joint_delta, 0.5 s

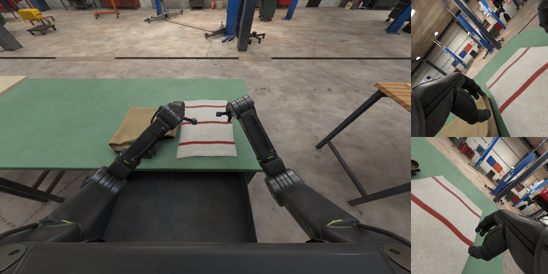R joints 36 10 -26 91 4 -79 27, 636 -117 905, 14 1 -99, 99 -1 14, 29, tips 13 18 105, 18 60 105, 4 60 105, -11 61 102, -23 62 92. L joints 38 22 -42 104 2 -77 43, 615 109 936, 33 6 -94, -94 2 -33, 30, tips 13 -18 104, 17 -60 105, 3 -60 105, -10 -60 102, -23 -62 92. Torso joints 720. Base. Head 0 52. Camera 135 -4 1383, 62 0 -79, 0 -100 0

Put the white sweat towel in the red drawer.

R501500500495501503499499t500500500i500501500m500500500r500499500l500500500 L501498499495500502500499t500500500i500500500l501499501 B509492500 E499500
